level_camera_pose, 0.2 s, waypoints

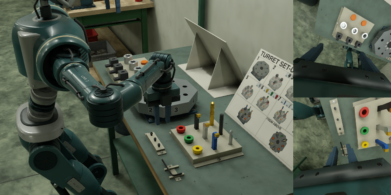R 27 647 1039, 0 100 0, 94 0 33, 26. L -185 450 1775, 3 100 -3, 50 -4 -86, 110. Base. Camera 798, -2 47 88, 100 4 0
R507662510500600500594500533026 L454612694503600497550496414110 B500500500

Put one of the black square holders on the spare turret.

L448616696504600494557493418110
